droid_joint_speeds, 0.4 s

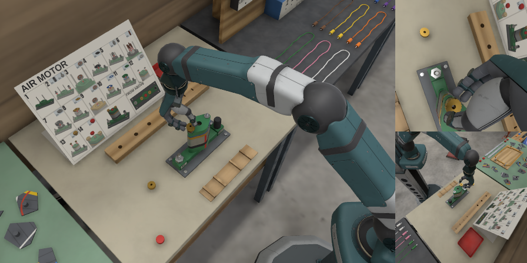R joints 37 44 62 74 -22, 523 -346 174, -58 16 -80, 77 -21 -60, 27, tips 15 26 124, 21 68 126, 5 68 125. Torso joints 630. Base. Camera 514 238 964, -2 -58 -82, -100 3 0

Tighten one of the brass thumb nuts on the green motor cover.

[-0.13, -0.19, 0.32, -0.14, -2.06, 0.71, 0.000, 0.000, 0.000, 0.000, 0.000, 0.000, 0.000, 0.000, 0.000, 0.000, 0.000, 0.000, 0.000]
